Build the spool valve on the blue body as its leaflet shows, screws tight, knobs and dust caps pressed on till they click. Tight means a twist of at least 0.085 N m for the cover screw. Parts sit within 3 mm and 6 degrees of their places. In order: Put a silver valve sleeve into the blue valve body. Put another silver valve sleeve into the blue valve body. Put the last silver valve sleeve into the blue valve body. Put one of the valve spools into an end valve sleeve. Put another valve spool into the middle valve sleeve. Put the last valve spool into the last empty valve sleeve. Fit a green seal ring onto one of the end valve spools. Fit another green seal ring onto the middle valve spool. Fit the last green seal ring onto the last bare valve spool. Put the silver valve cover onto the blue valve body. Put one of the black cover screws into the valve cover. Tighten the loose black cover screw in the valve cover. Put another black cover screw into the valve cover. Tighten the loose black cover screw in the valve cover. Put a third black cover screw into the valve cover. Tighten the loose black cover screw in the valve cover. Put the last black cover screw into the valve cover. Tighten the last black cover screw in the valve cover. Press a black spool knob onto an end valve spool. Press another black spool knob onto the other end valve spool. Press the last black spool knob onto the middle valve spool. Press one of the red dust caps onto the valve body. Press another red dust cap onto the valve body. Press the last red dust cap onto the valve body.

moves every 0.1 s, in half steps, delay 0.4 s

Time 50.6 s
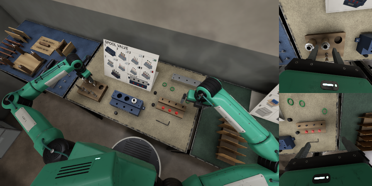C566 R563680304500600500595500468110e617641230 L394706366500600500578500437049e324655305

L501516498e503500503
L501510498e501494503
L501504498e501496503
L501500498
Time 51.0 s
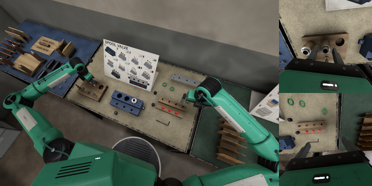C566 R563680304500600500595500468110e617641230 L394714366500600500578500437049e324657305

hold
L501498498500500500460
L499498497500500500460
L499498497500500500460
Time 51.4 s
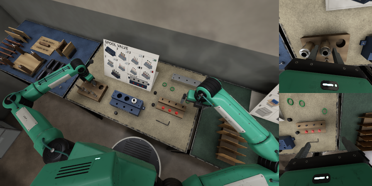C566 R563680304500600500595500468110e617641230 L394715366500600500578500437049e324656305

L501498498500500500490
L501496498500500500490
L501488498500500500490
L501476498
L501462496
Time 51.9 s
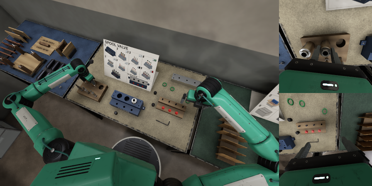C566 R563680304500600500595500468110e617641230 L394715366500600500578500437036e324656305

L501452496
L501454498
L501464498
L501476498
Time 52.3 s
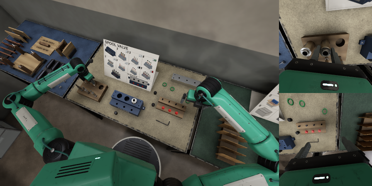C566 R563680304500600500595500469110e617641230 L394712366500600500578500437036e323655305

L501484498
L499490497
hold
L501496498
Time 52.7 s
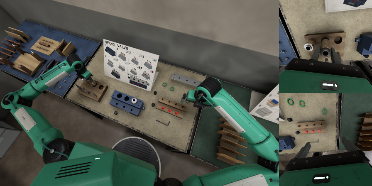C566 R563680304500600500595500468110e617641230 L394704366500600500578500437036e324654305

hold
L503496497
L519488488500504500500
L540480476500510500500
L567472463500526500500
